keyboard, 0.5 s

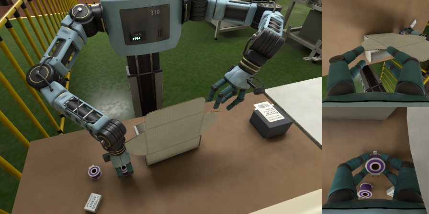R -163 673 349, 0 100 0, 40 0 -92, 24, tips 19 -20 131, 19 20 131, -19 22 131, -19 -22 131. L 192 449 469, -45 88 -15, -82 -47 -33, 48, tips 18 32 131, 19 -32 131, -19 -32 131, -19 32 131. Base. Camera 696, -2 70 71, 100 3 0

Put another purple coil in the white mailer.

R> a2 r25 w2 q1 x24 thumb -1 8 -3 index 0 -13 -6 middle 0 -16 -7 ring 0 15 -7
